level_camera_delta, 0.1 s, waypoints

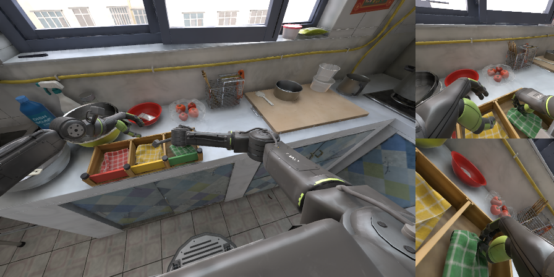R -131 564 484, 8 98 18, -28 -15 95, 0, tips 16 43 122, 25 57 125, 7 56 124, -10 43 56, -22 42 51. L -296 421 429, 59 79 16, 15 9 -99, 47, tips 15 -16 125, 24 -78 125, 7 -78 126, -10 -40 66, -22 -39 59. Base. Head -15 48. Camera 604, 0 74 67, 100 0 0

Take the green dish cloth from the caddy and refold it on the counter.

R502481500500500500500t503527486i496484493m498487493r500500500l501499501 L499500500500500500499t500500500i500500500m500500500r500500500l500500499 B500499500 E495498
